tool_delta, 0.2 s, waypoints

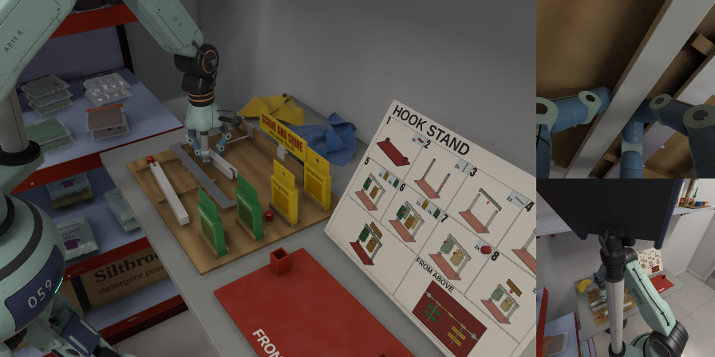R -171 634 1006, 0 100 0, -85 0 -53, 12, tips 0 -20 146, 6 9 141, -4 9 143. Base. Camera 672, -2 58 82, 100 4 0

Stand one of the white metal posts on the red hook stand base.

R500500498500500500507t500531481i477482479m524479475 B500500500
